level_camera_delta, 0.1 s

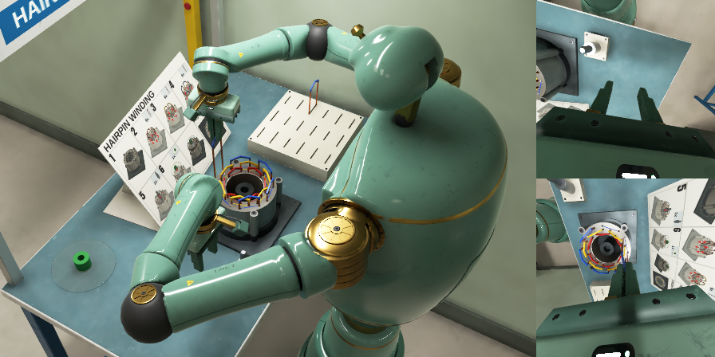R -106 1041 1075, 1 100 1, -95 0 32, 2. L -115 1113 770, 1 100 0, -49 0 -87, 44. Base. Camera 1334, 1 74 67, 100 -2 0

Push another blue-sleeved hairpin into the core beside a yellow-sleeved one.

R500508501500500500498 L500500500 B500500500
